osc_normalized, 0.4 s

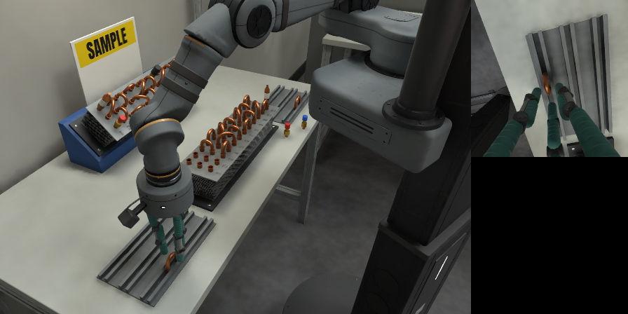R 202 474 49, 0 0 -100, 58 82 0, 31. Base. Camera -292 692 678, 64 -49 -60, -61 -79 0

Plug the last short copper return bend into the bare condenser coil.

[0.002, 0.001, -0.013, 0.000, 0.000, 0.000, 1.00, 0.000, 0.000, 0.000]
